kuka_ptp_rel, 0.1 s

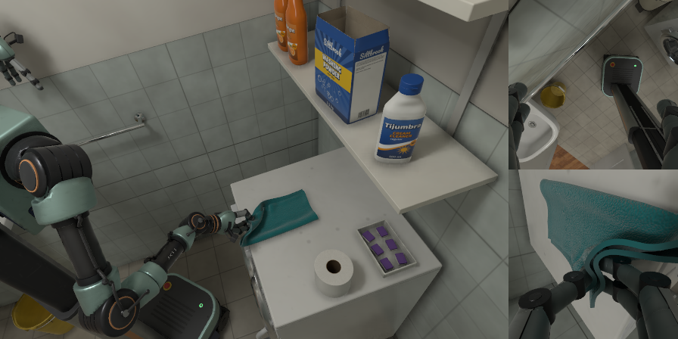R joints -35 22 110 -27 -39 -117, 379 -411 60, 69 -36 -63, -56 30 -77, 0, tips 0 -6 146, 12 9 148, -12 9 147. L joints 18 142 129 -37 77 -66, 313 327 547, 0 0 -100, 0 -100 0, 126, tips 0 75 145, 12 -74 147, -12 -74 147. Torso joints 884. Camera -61 -830 954, 54 42 -73, 47 -87 -16

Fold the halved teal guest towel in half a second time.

R: PTP_REL {A1 1.10, A2 3.97, A3 0.27, A4 6.82, A5 -2.99, A6 -2.12}
